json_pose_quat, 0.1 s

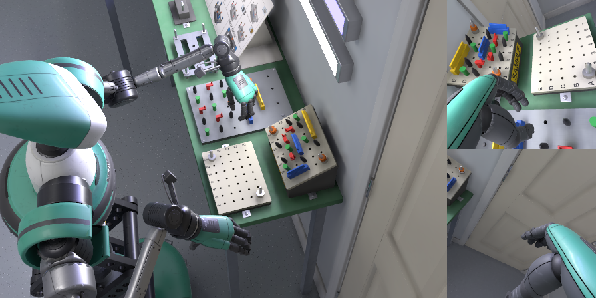R 350 -225 340, 0 0 -100, 100 0 0, 96, tips 15 -12 123, 21 106 124, 4 106 125, -13 107 122, -28 104 102. L 470 319 81, -9 -1 -100, -55 83 5, 28, tips 15 -25 124, 24 -68 125, 6 -68 125, -10 -40 66, -21 -39 59. Base. Camera 336 -831 1652, 4 55 -84, 99 -14 -4
{"right": {"position": [0.350, -0.225, 0.340], "rotation": [0.000, 0.707, 0.707, 0.000], "gripper": 0.096, "thumb": [0.015, -0.012, 0.123], "index": [0.021, 0.106, 0.124], "middle": [0.004, 0.106, 0.125], "ring": [-0.013, 0.107, 0.122], "little": [-0.028, 0.104, 0.102]}, "left": {"position": [0.470, 0.319, 0.081], "rotation": [0.047, 0.291, -0.956, -0.010], "gripper": 0.028, "thumb": [0.015, -0.025, 0.124], "index": [0.024, -0.068, 0.125], "middle": [0.006, -0.068, 0.125], "ring": [-0.010, -0.040, 0.066], "little": [-0.021, -0.039, 0.059]}, "base": [0.000, 0.000, 0.000]}

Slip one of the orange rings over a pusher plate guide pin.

{"left": {"position": [0.463, 0.372, 0.072], "rotation": [0.037, 0.418, -0.908, -0.015], "thumb": [0.016, -0.026, 0.124], "middle": [0.006, -0.068, 0.126], "ring": [-0.010, -0.040, 0.067]}}
